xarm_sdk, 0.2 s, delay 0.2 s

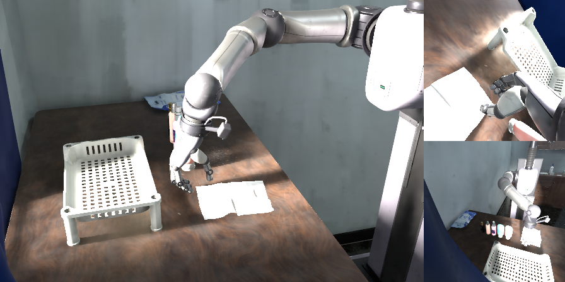R 568 69 816, -42 0 -91, 91 1 -42, 34, tips 12 16 104, 18 63 105, 3 63 105, -10 63 102. Camera 738 835 1325, -22 -86 -46, -97 25 0
arm.set_servo_cartesian([567.5, 69.2, 815.6, -155.1, -0.1, 90.3])
arm.set_gripper_position(364)
arm.move_thumb(12.4, 15.9, 104.5)
arm.move_index(17.8, 63.0, 105.4)
arm.move_middle(3.2, 63.0, 104.9)
arm.move_ring(-10.4, 63.2, 102.1)

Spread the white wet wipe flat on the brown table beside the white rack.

arm.set_servo_cartesian([557.9, 82.5, 821.7, -159.0, 0.1, 90.3])
arm.set_gripper_position(359)
arm.move_thumb(12.6, 15.3, 104.3)
arm.move_index(17.0, 63.4, 105.3)
arm.move_middle(3.2, 63.1, 104.8)
arm.move_ring(-10.4, 63.4, 102.1)
